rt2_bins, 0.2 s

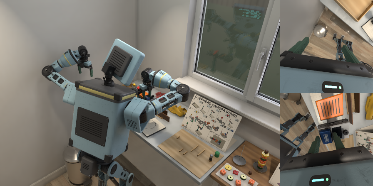R 385 -130 318, 0 0 -100, 89 -45 0, 43. L 333 420 405, 0 1 -100, 1 -100 -1, 110. Base. Camera -996 -820 1370, 73 40 -55, 48 -88 0

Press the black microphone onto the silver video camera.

0 128 127 139 128 128 128 156 128 128 128 128 128 128 0 128 128 128
